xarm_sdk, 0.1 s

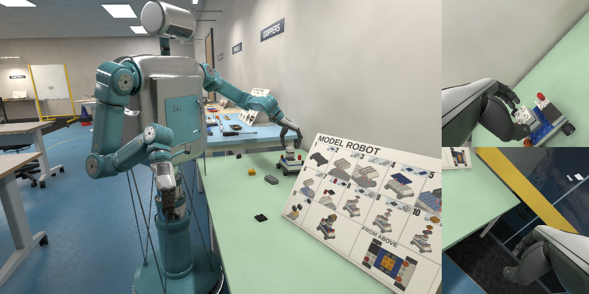R 345 -328 102, 0 0 -100, 71 -70 0, 15, tips 15 26 124, 15 68 125, 7 44 74. L 458 364 135, 0 0 -100, -78 -62 0, 45, tips 15 -17 124, 24 -78 125, 6 -77 125. Base. Camera 825 -777 458, -54 80 -27, 84 55 -4
right.set_servo_cartesian([344.8, -328.2, 102.0, 179.8, 0.0, 45.6])
right.set_gripper_position(129)
right.move_thumb(14.9, 26.1, 124.2)
right.move_index(15.1, 67.7, 125.1)
right.move_middle(6.7, 43.6, 74.3)
left.set_servo_cartesian([458.3, 364.0, 134.5, 179.9, -0.3, -51.5])
left.set_gripper_position(400)
left.move_thumb(15.3, -17.4, 124.3)
left.move_index(23.5, -77.7, 125.2)
left.move_middle(6.5, -77.5, 124.7)
base.move(0.0, 0.0, 0.0)

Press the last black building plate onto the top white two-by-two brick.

right.set_servo_cartesian([344.8, -328.2, 101.7, 179.8, 0.0, 45.6])
right.set_gripper_position(125)
right.move_thumb(14.8, 25.6, 124.2)
right.move_index(14.8, 67.6, 125.3)
right.move_middle(6.6, 43.7, 74.5)
left.set_servo_cartesian([458.3, 364.0, 143.5, 179.8, -0.2, -51.5])
left.set_gripper_position(383)
left.move_thumb(14.9, -17.8, 124.3)
left.move_index(23.5, -75.7, 125.2)
left.move_middle(6.5, -75.2, 125.7)
